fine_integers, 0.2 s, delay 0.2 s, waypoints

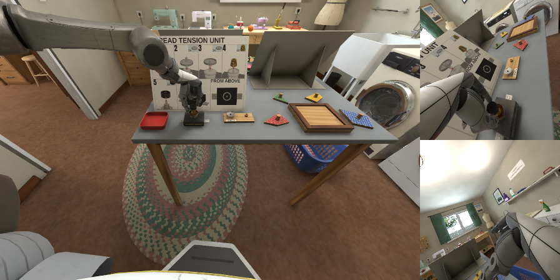R 335 -562 1106, 86 44 -26, 51 -76 40, 71, tips 9 -10 133, 17 108 136, 7 47 80, -11 44 71. L 607 112 879, 0 1 -100, -77 64 0, 19, tips 15 -26 134, 16 -76 135, 7 -47 80, -11 -43 71. Base. Head 5 46. Camera 134 5 1181, 69 6 -72, 8 -100 0
33515,-56204,110609,-22235,-10753,-19008,7137,874,-1013,13300,1677,10761,13567,668,4725,8014,-1079,4361,7128,60680,11166,87944,-13290,28440,94,1877,1457,-2619,13400,1617,-7571,13522,716,-4661,7987,-1073,-4329,7128,0,0,0,797,7997

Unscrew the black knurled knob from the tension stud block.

33517,-56166,110622,-22237,-10762,-19021,7155,878,-985,13311,1707,11225,13436,679,4689,8064,-1077,4362,7117,60637,11096,87842,-13485,28416,-2,1866,1485,-2595,13404,1607,-7539,13517,707,-4688,7919,-1071,-4328,7137,-9,-6,-2,678,7997
